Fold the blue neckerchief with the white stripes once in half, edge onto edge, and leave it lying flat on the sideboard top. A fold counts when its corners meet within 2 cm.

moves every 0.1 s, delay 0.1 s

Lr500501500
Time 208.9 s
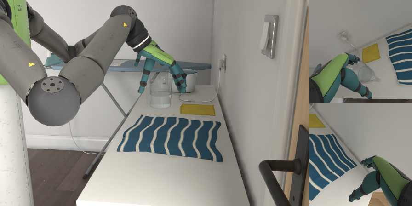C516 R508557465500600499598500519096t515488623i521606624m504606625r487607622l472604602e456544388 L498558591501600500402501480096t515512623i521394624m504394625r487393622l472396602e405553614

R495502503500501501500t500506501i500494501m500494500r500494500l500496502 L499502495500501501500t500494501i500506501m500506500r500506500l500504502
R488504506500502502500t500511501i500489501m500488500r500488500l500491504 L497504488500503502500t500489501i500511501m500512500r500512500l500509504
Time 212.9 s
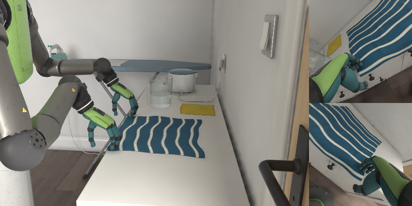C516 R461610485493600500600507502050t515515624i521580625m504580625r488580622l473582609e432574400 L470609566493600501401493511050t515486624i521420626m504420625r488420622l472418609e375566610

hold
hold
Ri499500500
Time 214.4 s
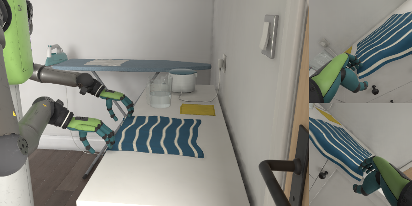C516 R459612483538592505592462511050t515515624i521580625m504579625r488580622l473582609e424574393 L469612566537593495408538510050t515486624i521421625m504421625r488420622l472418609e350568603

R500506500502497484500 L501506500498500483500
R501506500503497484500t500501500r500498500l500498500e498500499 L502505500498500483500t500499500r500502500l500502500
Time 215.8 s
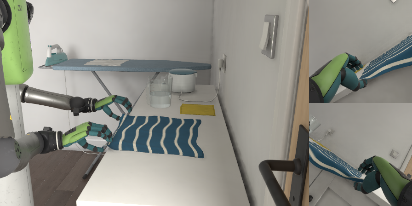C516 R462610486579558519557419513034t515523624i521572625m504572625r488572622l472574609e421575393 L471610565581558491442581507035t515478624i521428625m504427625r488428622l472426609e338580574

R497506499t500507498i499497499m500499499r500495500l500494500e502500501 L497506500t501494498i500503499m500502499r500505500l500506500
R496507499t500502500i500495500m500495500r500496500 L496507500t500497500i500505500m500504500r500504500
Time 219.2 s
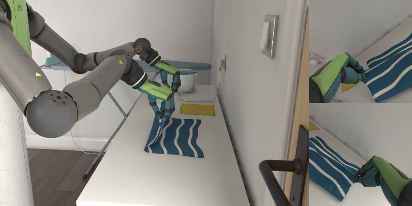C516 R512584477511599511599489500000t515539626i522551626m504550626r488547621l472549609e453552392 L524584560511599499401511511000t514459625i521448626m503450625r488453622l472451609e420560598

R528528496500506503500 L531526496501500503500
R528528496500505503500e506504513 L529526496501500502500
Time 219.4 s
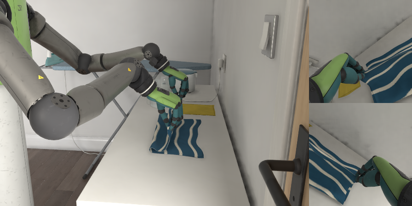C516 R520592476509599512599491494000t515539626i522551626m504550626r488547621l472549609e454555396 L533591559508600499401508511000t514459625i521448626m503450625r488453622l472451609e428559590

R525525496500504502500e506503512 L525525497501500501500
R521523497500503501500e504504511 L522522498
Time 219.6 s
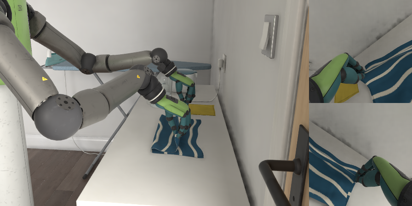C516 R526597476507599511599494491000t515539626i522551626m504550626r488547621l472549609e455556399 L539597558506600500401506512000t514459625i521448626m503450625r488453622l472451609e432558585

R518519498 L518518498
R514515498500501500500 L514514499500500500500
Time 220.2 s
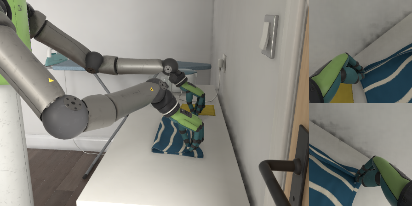C516 R534606475507599511599495488000t515539626i522551626m504550626r488547621l472549609e456557402 L547606557505600500401505512000t514459625i521448626m503450625r488453622l472451609e438556579

R500500500
hold
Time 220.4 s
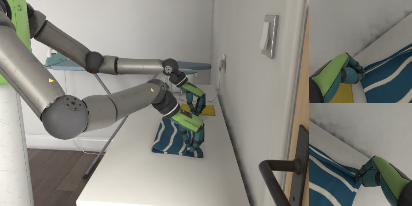C516 R534606475507599511599495488000t515539626i522551626m504550626r488547621l472549609e456557402 L547606557505600500401505512000t514459625i521448626m503450625r488453622l472451609e438556579

L501500500
R502500498 L502500499500499500500
R505500496500499500500t501518494 L505501497m501503498
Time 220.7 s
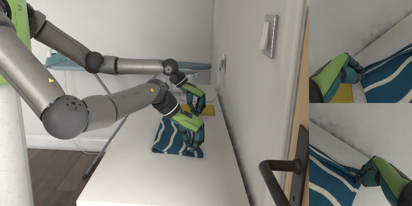C516 R534606474507599511599495488000t515539626i522551626m504550626r488547621l472549609e456557402 L548606557505600500401505511000t514459625i521448626m503450625r488453622l472451609e438556578

R507502496t501512496i498494498m500499499r500504501l500503500 L507503497t502490496i500506498m501500499r500496500l500496500
R508505498t500508497i498497498m500500499l500504500 L507504498t501495498i500503499m501499500r500495500l499495500
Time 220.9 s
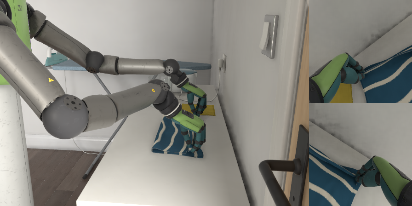C516 R535606474507599511599495489000t515539626i522551626m504550626r488547621l472549609e456557402 L549606556505600500401505511000t514459625i521448626m504450625r488453622l472451609e439555577

R508505500500500499500t500498499i499506500m500507500r500508500l500509500 L508504500500500499500t501505499i500494499m500492500r500490500l500489500
R507504499500500498500t500503499i500503500m500502500r500504500l500504500 L508504500500500498500t501501500i499498499m500497500r500495500l501495500
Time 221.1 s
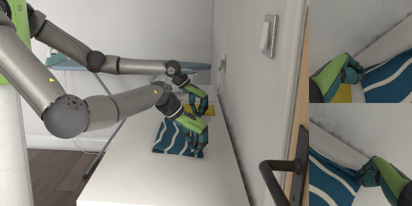C516 R537608474507599511599494489000t514538626i521551626m504551625r488550622l472552609e456557403 L550607556505600500401505511000t514460625i521448626m504449625r488449622l472447609e440554576

R508502499500500497500t501498499i500509499m499507500r500508500l499507500 L508502499499500496500t501506500i499492499m500493500r500492500l501494500
R508500500500500496500t501492499i500515498m500510500r500511500l500509500 L508500498499500495500t500510500i500489500m500490500r500491499l499490500
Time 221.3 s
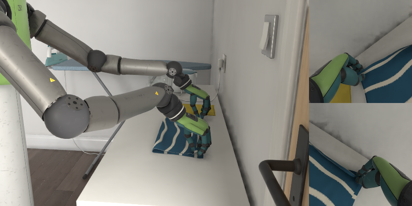C516 R539608473509599511599492489002t515538625i521554627m504555626r488555622l472557609e457557404 L552608556508600499401508511003t515462624i521444625m504444625r488444622l472442609e441554574

R508497500499500496500t501485499i500520497m500514500l500513500 L508498499500500496500t500515500i500485500m500485500r500487500l500487500
R507494499500500497500t500499500i500502500m500499500r500501500l501501500 L508494498500500497500t500502500i500499500m500499500r500498500l500498500
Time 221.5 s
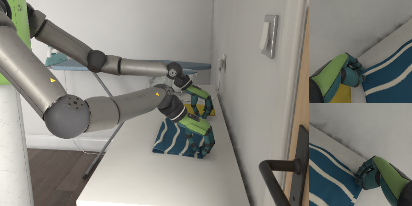C516 R541608473511599511599490489014t515533624i521562625m504561625r488561622l472563609e457557404 L554608556511599499401511511015t515468624i521438625m504438625r488439621l472436610e442554573

R505483499500500498500t500499500i500499501m500501500r500502500l501502500 L504483499t500502500i500499500m500498500r500497500l501498500
R499472500t500497500i500501501m500505500r500507500l501506500 L499472500500500500500t500502500i500498500m500498500r500497500l501497500
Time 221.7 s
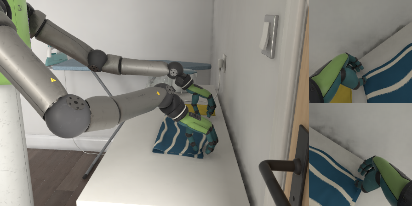C516 R542606473513599511599488489020t515529624i521566625m504563626r488562622l472565610e457557404 L555606555512599499401512511021t515472624i521435625m504435625r487436622l472434610e442553573

R490462502500500502500t500489500i500510500m500512500r500511500l500511500e506486491 L490462501500500502500t500510500i500490500m500490500r500489500l500489500
R481458502500500504500r500510500l500510500e506484488 L481458503500500504500
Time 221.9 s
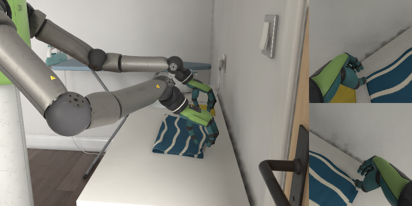C516 R541599473513598511599488489025t515527624i521567625m504567626r488567622l473569610e458556403 L555599555512599499401512511025t515473624i521433625m504432625r487432622l473431610e442552575

R474459502500500505500m500505500e504486488 L473460504501500505500
R469464503501500506500 L468464504501500505500
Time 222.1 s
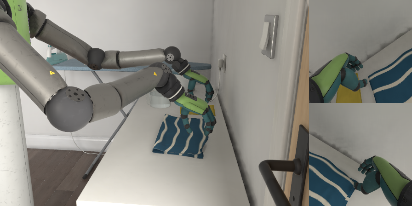C516 R535588474510599511599492489039t515520624i521574625m504574626r487574622l472577610e459551399 L548587556508600500401508511039t515480624i521426625m504426625r487425622l472424610e439552582

R469472504501500506500 L468473504501500506500
R472480503500500506500 L472481504500500507500
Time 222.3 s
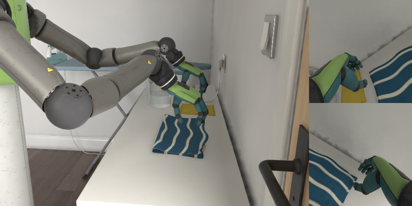C516 R528581474506599512599496489040t515520624i521574625m504574626r487575622l473577610e459549398 L541581557505600500401505511040t515481624i521426625m504426625r487425622l472423610e436552587

R482490502500500505500 L483490502500500505500
hold
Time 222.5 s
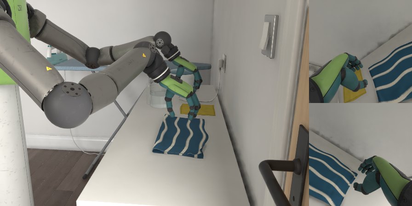C516 R524579475503599512599498489040t515519624i521574625m504574626r487575622l473577610e459549397 L537578558502600500401502510040t515481624i521426625m504426625r487425622l472423610e435552588

L499501500
hold
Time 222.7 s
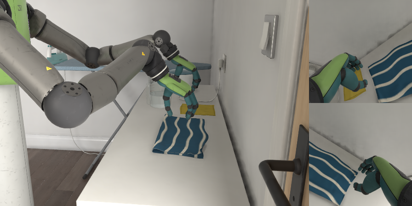C516 R523579475502599512599500488040t515519624i521574625m504574626r487575622l473577610e459549397 L537578558501600500401501510040t515481624i521426625m504426625r487425622l472423610e435552589

R501502500
R504513500498499504500
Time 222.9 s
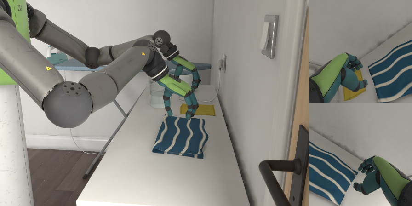C516 R523579475502599512599500489040t515519624i521574625m504574626r487575622l473577610e459549397 L536578558501600500401501511040t515481624i521426625m504426625r487425622l472423610e435552589

R507527501496499507500
R510537503496499508500
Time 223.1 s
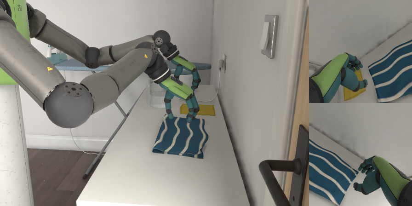C516 R524583475498599510599503489040t515519624i521574625m504574626r487575622l473577610e460549398 L536578558501600500401501511040t515481624i521426625m504426625r487425622l472423610e435552589

R511543504496499508500
R511543503495500508500e506506519
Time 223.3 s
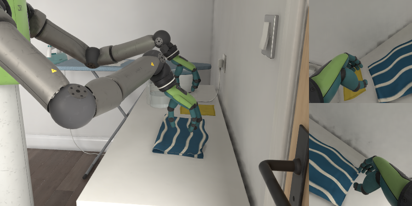C516 R527594476490599506599511490040t515519624i521574625m504574626r487575622l473577610e461552404 L536578558501600500401501511040t515481624i521426625m504426625r487425622l472423610e435552589

R511537502496500508500
R510527501
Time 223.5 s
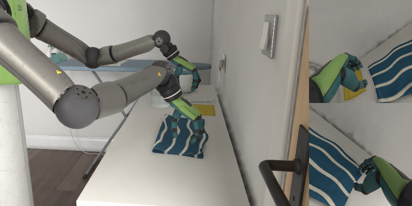C516 R529602476483599503598517489040t515519624i521574625m504574626r487575622l473577610e462553408 L536578558501600500401501511040t515481624i521426625m504426625r487425622l472423610e435552589

R509518500499500501500
R509510497
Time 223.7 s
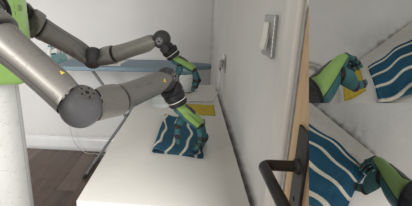C516 R530606476482598502598518489040t515519624i521574625m504574626r487575622l473577610e463553409 L536578558501600500401501511040t515481624i521426625m504426625r487425622l472423610e435552589

R510504497
R510503496
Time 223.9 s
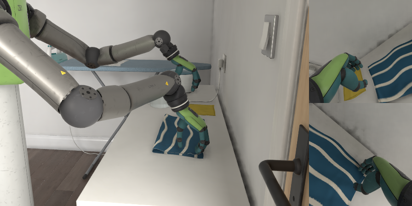C516 R533607475482598502598518489040t515519624i521574625m504574626r487575622l473577610e463554410 L536578558501600500401501511040t515481624i521426625m504426625r487425622l472423610e435552589

R510503497
R507503497
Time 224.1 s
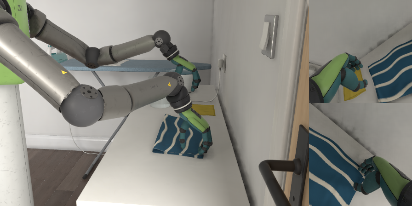C516 R535608475482598502598518489040t515519624i521574625m504574626r487575622l473577610e463554411 L536578558501600500401501511040t515481624i521426625m504426625r487425622l472423610e435552589

R505503498
R503504499
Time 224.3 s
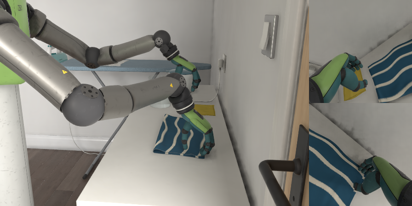C516 R536608474483598502598518489039t515519624i521573625m504573625r487575622l473577610e464553412 L536578558501600500401501511040t515481624i521426625m504426625r487425622l472423610e435552589

R501504500
Rm500502500
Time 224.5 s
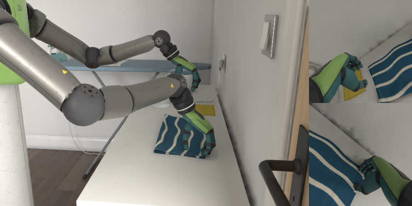C516 R537609474483599502598517489038t515519624i521572625m504572625r487575622l473577610e464553412 L536578558501600500401501511040t515481624i521426625m504426625r487425622l472423610e435552589

Ri500503501
Ri500504501m500503501
Rm500503501
Ri501505501m500503501
R499503499m500503501
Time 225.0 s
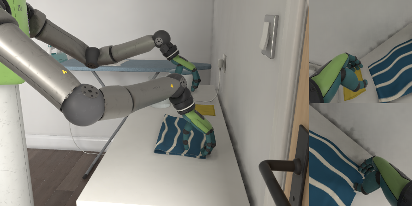C516 R537609474483599502598517489039t515519624i521572625m504573625r487575622l473577610e464553412 L536578558501600500401501511040t515481624i521426625m504426625r487425622l472423610e435552589

R500496499i501505501
R500486499m500503501
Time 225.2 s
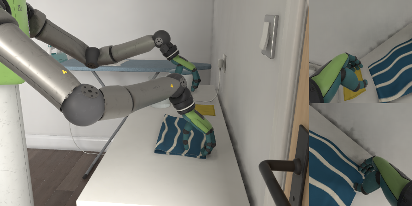C516 R537608474483599502598517489041t515519624i521575626m504575626r487575622l473577610e464553412 L536578558501600500401501511040t515481624i521426625m504426625r487425622l472423610e435552589

R499472500500500499500i500502500m500501500
R495461501500499496500i500498499m500499499
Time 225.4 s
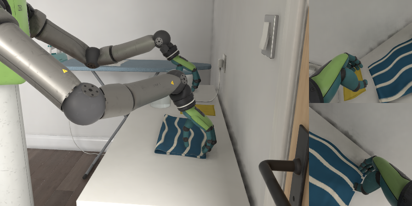C516 R537605474483599502598517489042t515519624i522577626m504576626r487575622l473577610e464553411 L536578558501600500401501511040t515481624i521426625m504426625r487425622l472423610e435552589

R489456501499500494500m500498499e502487486
R483457501499500494500e502487485
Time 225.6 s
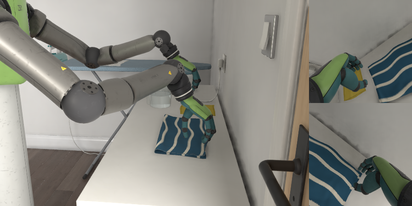C516 R535595474487599502599513490041t515519624i521576625m504576625r487575622l473577610e465551409 L536578558501600500401501511040t515481624i521426625m504426625r487425622l472423610e435552589

R481464502499500495500m500499500
R481474502499500496500
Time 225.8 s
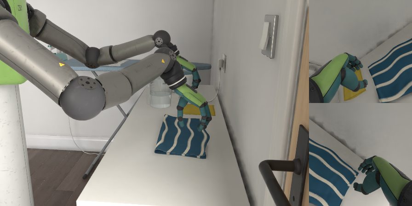C516 R532586474492600501599508489041t515519624i522575625m504575625r487575622l473577610e465548406 L536578558501600500401501511040t515481624i521426625m504426625r487425622l472423610e435552589

R488486502500500498500
hold
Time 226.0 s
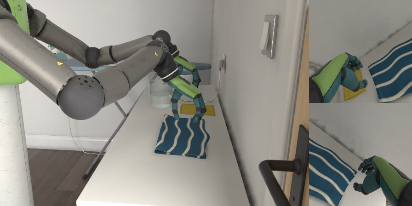C516 R528581475495600501599505489040t515519624i522575625m504574625r487575622l473577610e464547404 L536578558501600500401501511040t515481624i521426625m504426625r487425622l472423610e435552589

hold
hold
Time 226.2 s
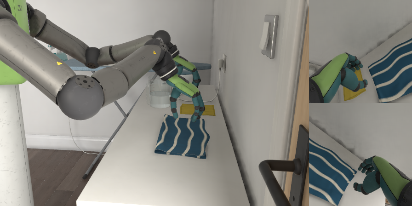C516 R528581475495600501599505489040t515519624i522575625m504574625r487575622l473577610e464547404 L536578558501600500401501511040t515481624i521426625m504426625r487425622l472423610e435552589

hold
R500500500
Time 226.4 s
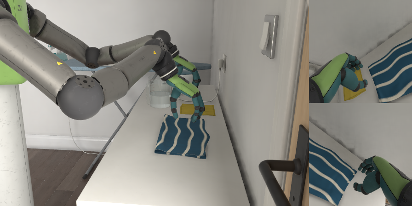C516 R528581475495600501599506489040t515519624i522575625m504574625r487575622l473577610e464547404 L536578558501600500401501511040t515481624i521426625m504426625r487425622l472423610e435552589

hold
hold
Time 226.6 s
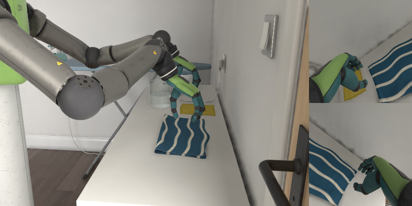C516 R528581475494600501599506489040t515519624i522575625m504574625r487575622l473577610e464547404 L536578558501600500401501511040t515481624i521426625m504426625r487425622l472423610e435552589

hold
hold
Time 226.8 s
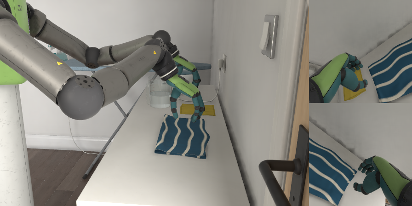C516 R528581475494600501599506489040t515519624i522575625m504574625r487575622l473577610e465547404 L536578558501600500401501511040t515481624i521426625m504426625r487425622l472423610e435552589

hold
hold
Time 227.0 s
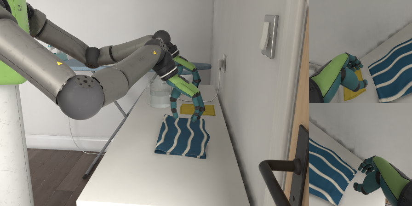C516 R528581475494600501599506489040t515519624i522575625m504574625r487575622l473577610e465547404 L536578558501600500401501511040t515481624i521426625m504426625r487425622l472423610e435552589

done
